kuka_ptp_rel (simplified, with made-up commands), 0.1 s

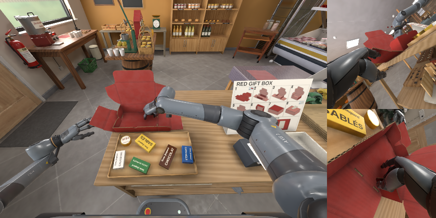R joints 63 34 -71 94 65 -52 -29, 588 62 849, 35 -11 -93, -5 99 -14, 24, tips 17 36 124, 29 105 124, 6 49 114, -15 79 121. L joints -6 61 -21 65 -8 67 54, 486 427 818, 50 -57 -66, -43 49 -75, 66, tips 17 -38 124, 30 -117 119, 6 -125 120, -19 -121 116. Torso joints 625. Base. Head 0 46. Camera 129 -1 1381, 70 0 -72, 0 -100 0

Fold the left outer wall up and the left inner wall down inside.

R: GRIP(9.7)
L: PTP_REL {A1 1.67, A2 0.95, A3 -0.99, A4 -0.42, A5 -0.65, A6 1.32, A7 1.20}
L: GRIP(68.1)
